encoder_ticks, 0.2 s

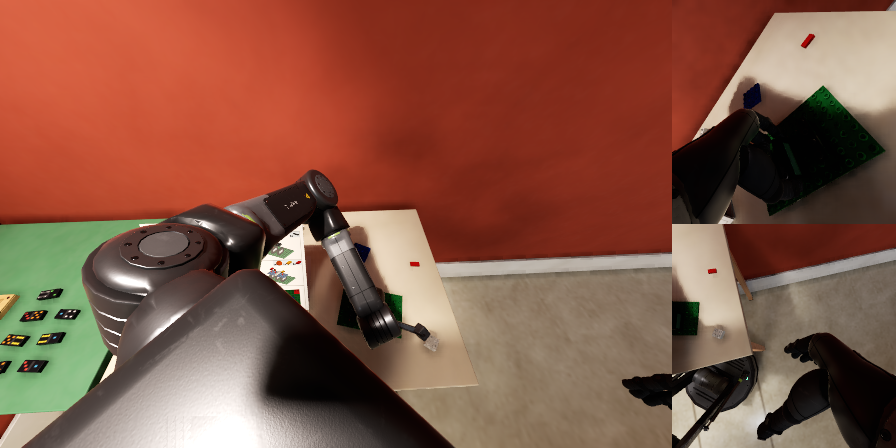R joints 66 79 -66 111 -81 82 -144, 331 -330 295, -57 29 -77, 82 8 -57, 96, tips 15 -12 123, 21 106 124, 4 106 125, -13 107 122, -28 104 102. L joints 62 20 -122 115 29 -98 140, 268 104 38, -12 6 -99, -88 -46 7, 38, tips 15 -11 124, 14 -83 125, 6 -45 63, -10 -42 56, -22 -42 51. Torso joints 397. Base. Head 40 52. Camera 47 46 722, 47 40 -79, 64 -77 0
2797,2952,1298,3306,1128,2979,410,96,15,-12,123,21,106,124,4,106,125,-13,107,122,-28,104,102,2759,2276,655,3361,2377,938,3635,38,15,-11,124,14,-83,125,6,-45,63,-10,-42,56,-22,-42,51,397,0,0,2048,2502,2640

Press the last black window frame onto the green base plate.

2798,2952,1298,3306,1128,2980,410,96,15,-12,123,21,106,124,4,106,125,-13,107,122,-28,104,102,2753,2275,650,3353,2371,943,3637,23,18,-45,117,19,-48,117,6,-45,63,-11,-42,57,-21,-42,51,396,0,0,2048,2502,2640
